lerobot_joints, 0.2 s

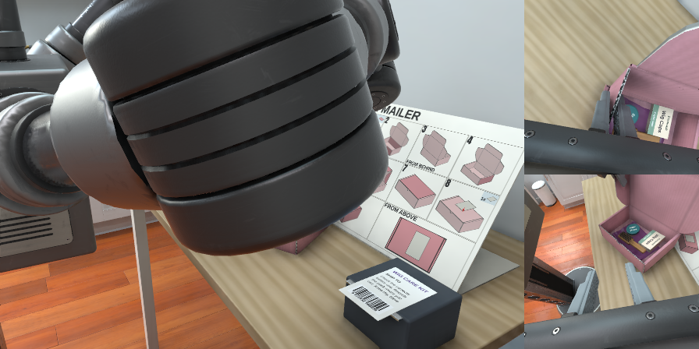R joints 139 70 -122 124 -37 44 -98, 407 -246 252, 0 79 -62, 100 0 0, 40. L joints 137 0 -118 120 -71 14 56, 480 115 183, 40 29 -87, 59 -81 0, 7. Torso joints 605. Base. Camera 112 -765 425, 42 84 -34, 89 -45 0
{"right_j1.pos": 139.2, "right_j2.pos": 70.2, "right_j3.pos": -122.4, "right_j4.pos": 124.4, "right_j5.pos": -37.3, "right_j6.pos": 44.5, "right_j7.pos": -98.2, "right_grip.pos": 36, "left_j1.pos": 137.3, "left_j2.pos": -0.2, "left_j3.pos": -117.7, "left_j4.pos": 120.1, "left_j5.pos": -70.9, "left_j6.pos": 13.7, "left_j7.pos": 56.3, "left_grip.pos": 7, "t1.pos": 605.4, "forward.pos": 0.0, "left.pos": 0.0, "turn_left.pos": 0.0}

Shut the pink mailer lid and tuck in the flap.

{"right_j1.pos": 139.2, "right_j2.pos": 70.2, "right_j3.pos": -122.4, "right_j4.pos": 124.4, "right_j5.pos": -37.3, "right_j6.pos": 44.5, "right_j7.pos": -98.2, "right_grip.pos": 36, "left_j1.pos": 137.3, "left_j2.pos": 0.5, "left_j3.pos": -117.6, "left_j4.pos": 121.3, "left_j5.pos": -70.5, "left_j6.pos": 12.4, "left_j7.pos": 55.1, "left_grip.pos": 14, "t1.pos": 605.4, "forward.pos": 0.0, "left.pos": 0.0, "turn_left.pos": 0.0}
